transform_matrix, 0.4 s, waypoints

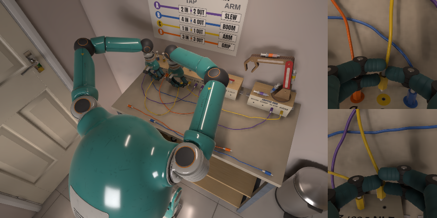R 541 59 39, 3 -9 -100, 1 100 -9, 0, tips 0 -10 130, 12 3 130, -12 8 132. L 543 217 38, 3 -6 -100, 2 100 -6, 2, tips 0 12 130, 12 -4 129, -12 -10 131. Base. Camera -105 -336 826, 47 39 -79, 51 -85 -12
right matrix: -0.999 0.012 0.030 0.541 0.010 0.996 -0.087 0.059 -0.031 -0.086 -0.996 0.039; gripper: 0.000; thumb: 0.000 -0.010 0.130; index: 0.012 0.003 0.130; middle: -0.012 0.008 0.132
left matrix: -0.999 0.016 0.032 0.543 0.014 0.998 -0.061 0.217 -0.033 -0.060 -0.998 0.038; gripper: 0.002; thumb: 0.000 0.012 0.130; index: 0.012 -0.004 0.129; middle: -0.012 -0.010 0.131
base: 0.000 0.000 0.000

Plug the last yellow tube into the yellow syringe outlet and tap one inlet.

right matrix: -0.999 -0.006 0.032 0.543 -0.008 0.996 -0.084 0.061 -0.031 -0.084 -0.996 0.037; thumb: 0.000 0.008 0.116; index: 0.012 -0.010 0.121; middle: -0.012 -0.009 0.120
left matrix: -0.999 0.028 0.034 0.544 0.026 0.998 -0.058 0.218 -0.035 -0.057 -0.998 0.036; gripper: 0.000; thumb: 0.000 0.003 0.125; index: 0.012 0.000 0.127; middle: -0.012 -0.001 0.126
